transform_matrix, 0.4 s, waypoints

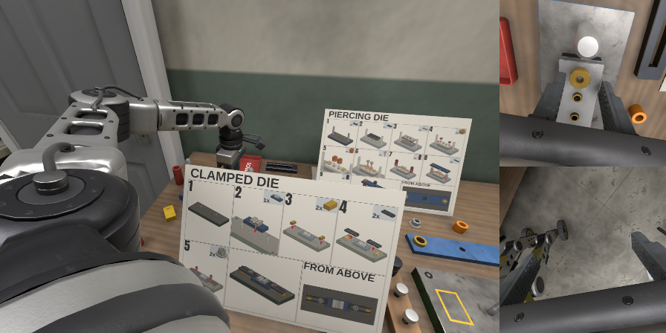R 306 -461 369, 0 0 -100, 0 -100 0, 110. L 391 531 88, 0 0 -100, -85 -53 0, 40. Base. Head 52 36. Camera 95 69 525, 50 64 -58, 79 -62 0
right matrix: 1.000 0.000 -0.001 0.306 0.000 -1.000 0.000 -0.461 -0.001 0.000 -1.000 0.369; gripper: 0.110
left matrix: 0.527 -0.850 -0.001 0.391 -0.850 -0.527 0.002 0.531 -0.003 0.000 -1.000 0.088; gripper: 0.040
base: 0.000 0.000 0.000
head: 0.904 0.621

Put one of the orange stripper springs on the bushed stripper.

right matrix: 1.000 0.000 0.000 0.305 0.000 -1.000 0.000 -0.461 0.000 0.000 -1.000 0.369
left matrix: 0.522 -0.853 0.003 0.307 -0.853 -0.522 0.004 0.536 -0.002 -0.005 -1.000 0.100
head: 0.888 0.618
